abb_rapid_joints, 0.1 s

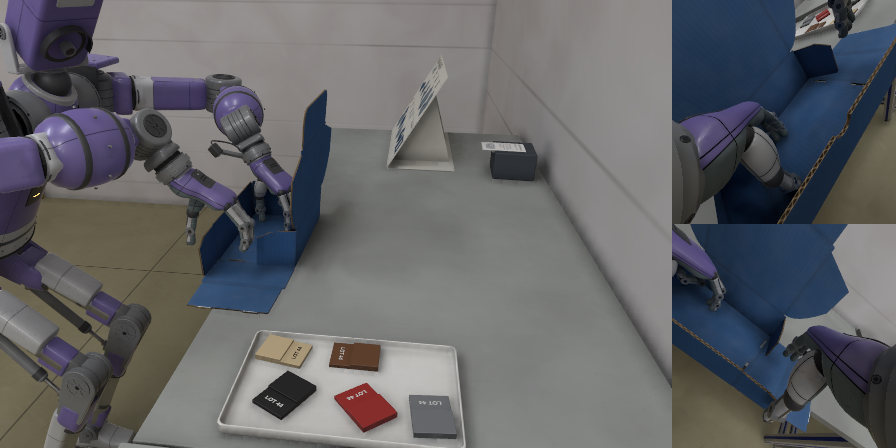R joints 138 61 -99 128 61 -71 69, 514 -179 855, 0 0 -100, 100 6 0, 86, tips 15 -4 125, 21 98 126, 4 97 125, -12 98 121. L joints 121 39 -90 109 57 -62 49, 564 41 797, 0 0 -100, -88 47 0, 63, tips 15 -7 124, 24 -86 125, 6 -85 125, -10 -40 66. Torso joints 260. Base. Camera 849 -1053 1300, -13 90 -41, 99 14 1
T_ROB_R: MoveAbsJ [138.2,61.1,-99.3,127.6,61.0,-71.5,68.8], vmax, fine, tool0;
T_ROB_R: g_MoveTo 86.2;
T_ROB_R: Set_thumb [14.8,-3.7,124.5];
T_ROB_R: Set_index [20.7,97.6,125.5];
T_ROB_R: Set_middle [3.8,97.3,124.9];
T_ROB_R: Set_ring [-12.2,97.6,121.4];
T_ROB_L: MoveAbsJ [120.6,38.7,-89.6,108.7,57.4,-61.8,49.3], vmax, fine, tool0;
T_ROB_L: g_MoveTo 63.1;
T_ROB_L: Set_thumb [14.6,-7.1,124.3];
T_ROB_L: Set_index [23.7,-85.6,125.3];
T_ROB_L: Set_middle [6.4,-84.7,124.9];
T_ROB_L: Set_ring [-9.9,-40.2,66.0];
Set_torso [260.2];
Set_base [0.0,0.0,0.0];

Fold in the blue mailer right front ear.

T_ROB_R: MoveAbsJ [135.3,58.5,-99.8,122.6,58.2,-70.1,70.0], vmax, fine, tool0;
T_ROB_R: g_MoveTo 86.1;
T_ROB_R: Set_thumb [14.9,-3.6,124.5];
T_ROB_R: Set_index [20.6,97.7,125.5];
T_ROB_R: Set_middle [3.8,97.5,125.4];
T_ROB_R: Set_ring [-12.1,97.8,121.4];
T_ROB_L: MoveAbsJ [119.0,38.8,-90.6,108.5,55.5,-60.5,49.8], vmax, fine, tool0;
T_ROB_L: g_MoveTo 61.4;
T_ROB_L: Set_thumb [16.4,-11.9,124.9];
T_ROB_L: Set_index [23.6,-86.6,125.5];
T_ROB_L: Set_middle [7.3,-89.8,126.8];
T_ROB_L: Set_ring [-10.0,-40.4,66.3];
